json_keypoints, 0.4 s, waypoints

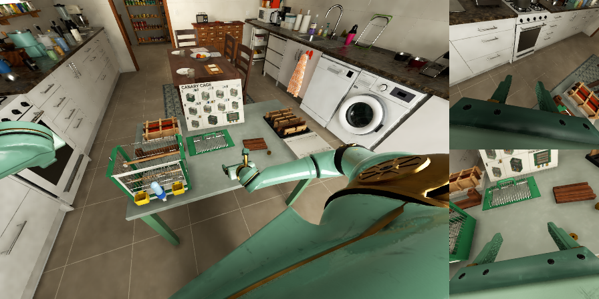R 442 -314 121, 77 -22 -60, -27 -96 1, 94. L 623 257 374, 71 41 -57, 50 -86 1, 50. Base. Head -33 47. Camera 103 -43 696, 57 -36 -74, -54 -84 0
{"right": {"points": [349.8, -288.3, 192.7, 457.6, -259.4, 120.5, 427.0, -369.4, 121.1]}, "left": {"points": [537.6, 208.4, 442.3, 640.7, 227.3, 374.3, 605.7, 287.5, 373.7]}, "base": [0.0, 0.0, 0.000], "head": [-0.568, 0.827]}

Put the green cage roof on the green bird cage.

{"right": {"points": [409.9, -376.3, 184.8, 522.4, -361.0, 110.3, 466.7, -475.3, 111.2]}, "left": {"points": [537.9, 209.6, 442.9, 640.5, 227.8, 373.9, 605.5, 288.0, 372.9]}, "base": [-0.3, -0.1, 0.000]}
